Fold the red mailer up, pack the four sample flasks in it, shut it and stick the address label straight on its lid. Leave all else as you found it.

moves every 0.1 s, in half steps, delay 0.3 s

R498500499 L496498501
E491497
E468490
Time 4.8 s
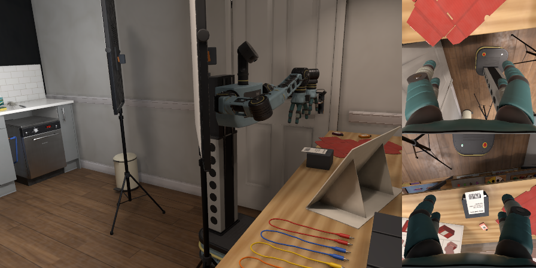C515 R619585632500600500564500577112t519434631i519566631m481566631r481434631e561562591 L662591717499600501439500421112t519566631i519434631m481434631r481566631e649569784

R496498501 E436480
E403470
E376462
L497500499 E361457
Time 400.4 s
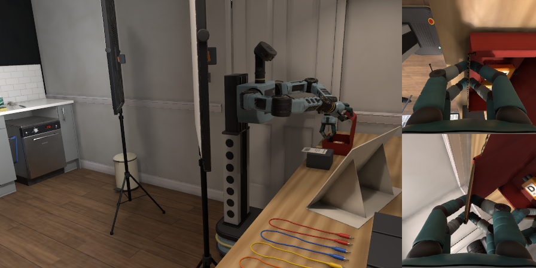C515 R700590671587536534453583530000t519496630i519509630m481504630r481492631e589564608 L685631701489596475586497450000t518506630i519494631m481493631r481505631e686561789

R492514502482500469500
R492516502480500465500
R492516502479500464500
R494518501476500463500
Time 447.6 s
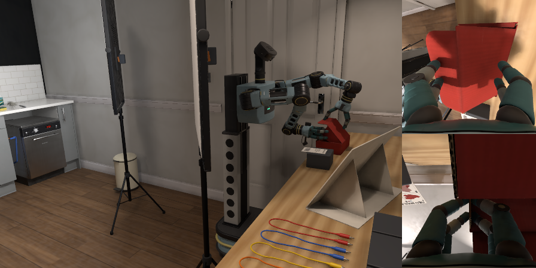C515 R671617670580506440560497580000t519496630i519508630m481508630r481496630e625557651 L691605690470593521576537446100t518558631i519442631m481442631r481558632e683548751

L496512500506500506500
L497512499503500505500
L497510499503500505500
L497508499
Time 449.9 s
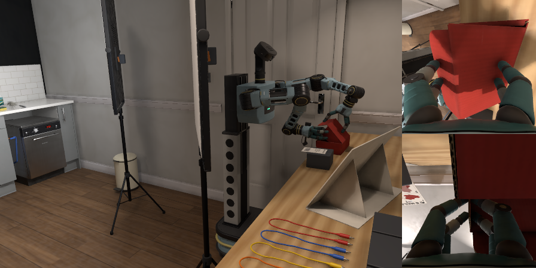C515 R671617669580506440560497580004t519491631i519511631m481512631r481492631e625557651 L690609690464589526573545448101t518558631i519441631m481441631r481558632e683552747

hold
Lm500502501
Rt500501500
hold
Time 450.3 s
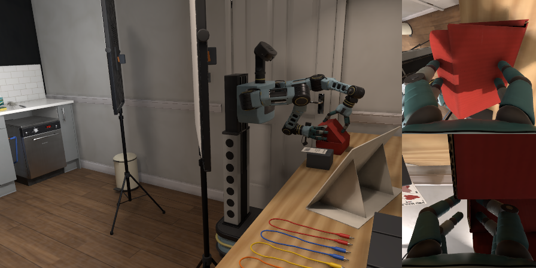C515 R671617669580507440560497580024t519479631i519520631m481520631r481481631e625557651 L690609690463589526573545448101t518558631i519441631m481441631r481558632e683552747

hold
R496500500 Li500503500
R492500502500496500500
R489500504500492500500 Lm500502500
R488500507500490500500
R486500508500490500500
R486500508500490500500
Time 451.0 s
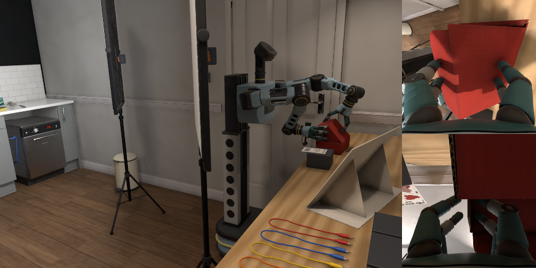C515 R671617670580507441559497580024t519480631i519520631m481520631r481481631e625557651 L690609690463589526573545448100t518558631i519442631m481441631r481558632e683552747

R485500506500490500500 Li500502501
R485500506500490500500
R485502506500490500500
R486502508500490500500
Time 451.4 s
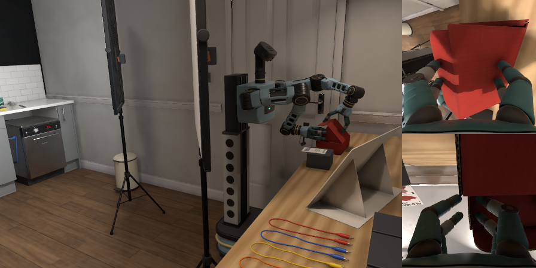C515 R669617671584507446555497584024t519480631i519520631m481520631r481481631e625556651 L690609691463589526573545448100t518558631i519442631m481442631r481558632e683552747

R486502508500490500500
R486500508499490498500
R485500506499488498500
R483500507500488500500
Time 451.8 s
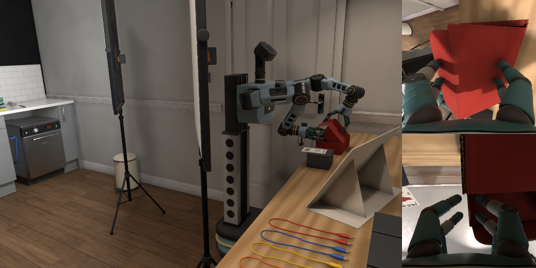C515 R666618672587507451549497587024t519480631i519520631m481520631r481481631e625556651 L690609690463589526573545448100t518558631i519442631m481442631r481558632e683552747

R486500504502488499500
R486500496500488500500
R490500490500488500500 Li500502501
R489500488500488500500
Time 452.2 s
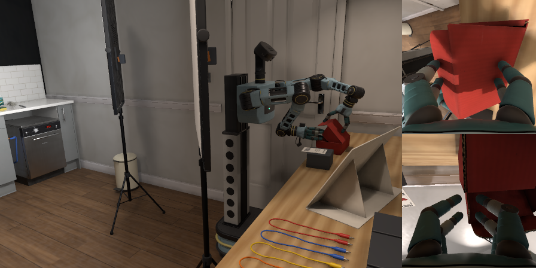C515 R664618674590506457544497590024t519480631i519520631m481520631r481481631e625555651 L690609690463589526573545448100t518558631i519442631m481442631r481558632e683552747

R489500485500488500500
R489500488500488500500e492494482
R490502487500488500500e487506461
R491502489500488500500e478522434
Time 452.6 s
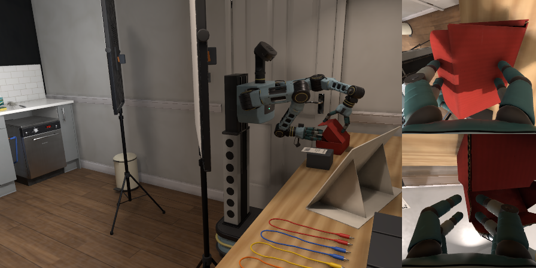C515 R662618673593507464536497593024t519480631i519520631m481520631r481481631e624553649 L690609690463589526573545448101t518558631i519442631m481442631r481558632e683552747

R489500485500490500500e468534417
R489500485500490500500e462536414
R491500484500488500500e457530418
R492500486500488500500e454528425
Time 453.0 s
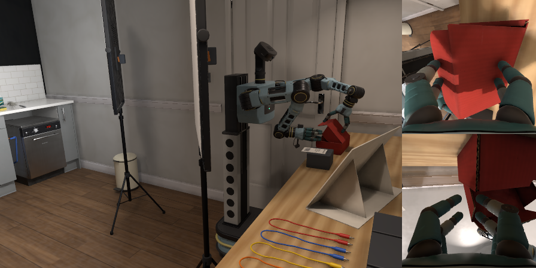C515 R661618671595507471530497595024t519480631i519520631m481519631r481481631e621555641 L690609690464589526573545448100t518558631i519442631m481442631r481558632e683552747

R492500486500488500500e450528430 Li500501500
R492500486500488500500e449522435
R492500486500488500500e446520439
R494500485500490500500e447516445
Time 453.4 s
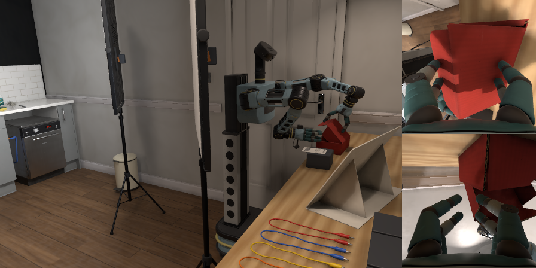C515 R660618669597508476524497597023t519480631i519520631m481519631r481481631e616559630 L690609690464589526573545448100t518558631i519442631m481442631r481558632e683552747

R495500484500490500500e451512455
R498500485500492500500e455506459
R498500485501492502500e453504463
R498500485501492502500e455502466
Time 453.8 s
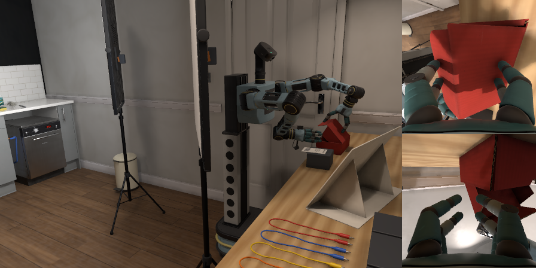C515 R659619667598508482518497598023t519480631i519520631m481519631r481481631e607563620 L690609690464589526573545448101t518558631i519441631m481442631r481558632e683552747

R498502485499492503500e453502467
R501500486499492503500e454500469
R501500486499492503500e454502473
R501500486501492502500e456500477
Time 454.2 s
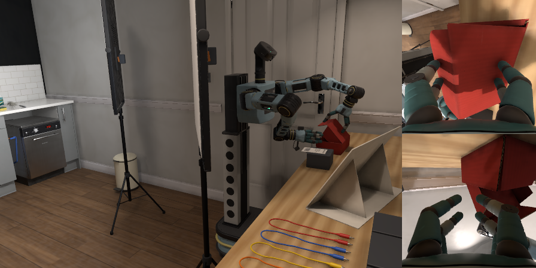C515 R659619664599509487514497599023t519480631i519520631m481519631r481481631e599564614 L690609690464589526573545448101t518558631i519441631m481442631r481558632e683552747

R501500486501492502500e460496479 Lm500501501
R501500486e463498480 Li500502500
R503498485500494500500e462500483
R503500485500494500500e465498483
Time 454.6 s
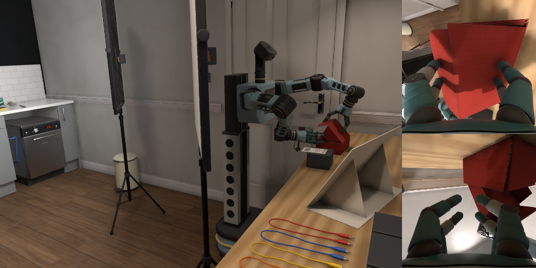C515 R659619661599510491509497600023t519480631i519520631m481519631r481481631e592564609 L690609690464589526573545448101t518558631i519441631m481442631r481558632e683552747

R503500485499492503500e463500484
R502500487 Lm500502500
Li500501500
hold
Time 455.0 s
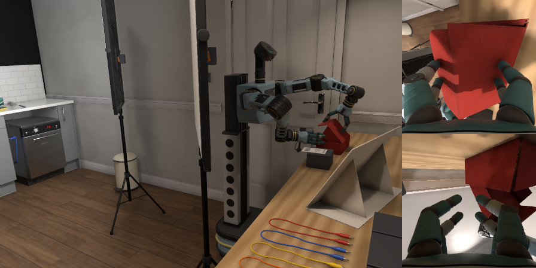C515 R660619659599511495506497600023t519480631i519520631m481519631r481481631e585564606 L690609690464589526573545448100t518558631i519442631m481441632r481558632e683552747

hold
Lt500498500i500502501m500501500r500499500
L499502503499500498500t500497501i500507502m500505501r500496501
L499504503495500496500t500494501i500511502m500510502r500491502
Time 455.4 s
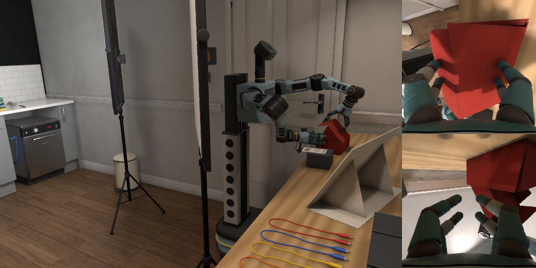C515 R660619657599512497503497600024t519480631i519520631m481519631r481481631e581564605 L690609690464589526573545448100t518558631i519442631m481441631r481558632e683552747

L499506503494498494500i500511502m500510502
L497506502493498492500i500510501r500493501
L497508502493498492500t500497500i500509501m500508501r500493500
L497508502495500491500
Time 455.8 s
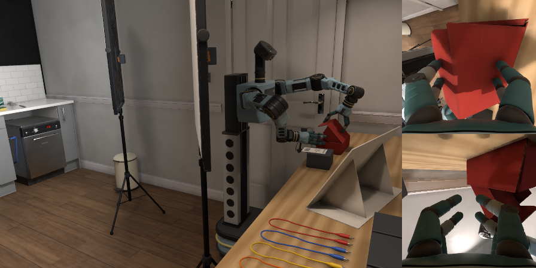C515 R660619657599512497503497600024t519480631i519520631m481519631r481481631e581564605 L690610690465590524574543448092t518554632i519446632m481445632r481554633e683551749

hold
L497504502498500497500
hold
Lt501500500i500504500m500502500r500498500
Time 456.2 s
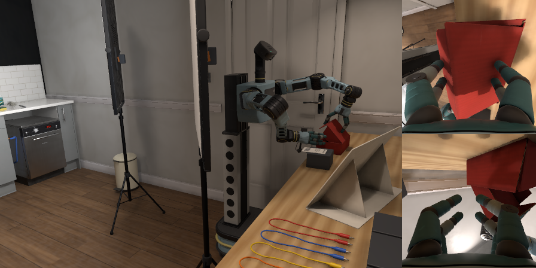C515 R660619657599512497503497600024t519480631i519520631m481519631r481481631e581564605 L690611690469593521576538447087t518552632i519449632m481448632r481552632e684551751

Lt500501500i500502500m500501500r500500501
Lt500502500i500501500m500499500r500501500
Lt500503500i500499500m500498500r500502500
Lr500502500
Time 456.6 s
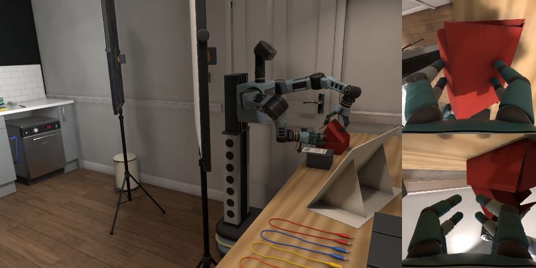C515 R660619657599512497503497600024t519480631i519520631m481519631r481481631e581564605 L690611690470593521576537447087t519552632i519449632m481448632r481552632e684550752

Lm500499500
Lt500498500i500504501m500503500r500498500
Lt500496500i500509501m500508501r500493501
L498502501499500498500
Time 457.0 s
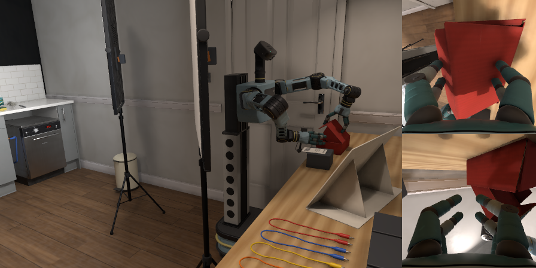C515 R660619657599512497503497600024t519480631i519520631m481519631r481481631e581564605 L690611690469593521576537447093t519555632i519446631m481445632r481554632e684550752

L498504501498500497500t500497500
L498504501497498495500
L498506501496498493500
L498508501493500492500
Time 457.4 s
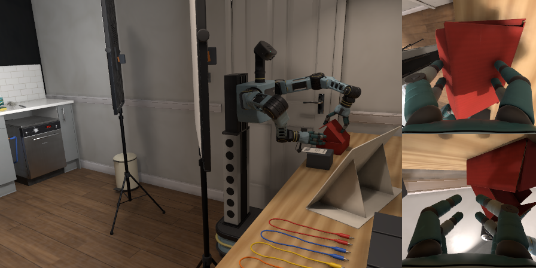C515 R660619657599512497503497600024t519480631i519520631m481519631r481481631e581564605 L690611690470593520576536446087t519552632i519448632m481448632r481552632e684550752

L498508501493500492500
hold
L498506501
L498504501
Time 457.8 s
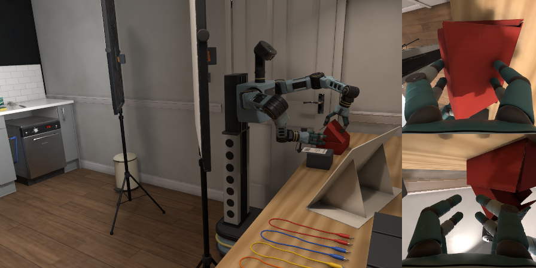C515 R660619657599512497503497600024t519480631i519520631m481519631r481481631e581564605 L690612690474595517578531446085t519551632i519449632m481449632r481550633e685549754

hold
Lr500498500
Lt500501500i500504501m500503500r500499500
Lm500502500
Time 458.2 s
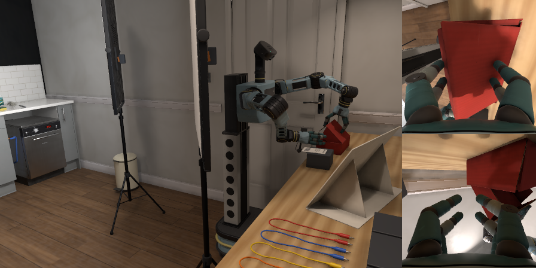C515 R660619657599512497503497600024t519480631i519520631m481519631r481481631e581564605 L690612690475595517578530445085t519550632i519449632m481449632r481550633e685549755

Li500503500r500501500
Lt500499501i500506501m500505501r500497501
L498504501498500497500
L498508501496500493500t500499500r500497500
L497510502494500490500
L497512502491500489500
L497512502491500489500
L499510503492500491500
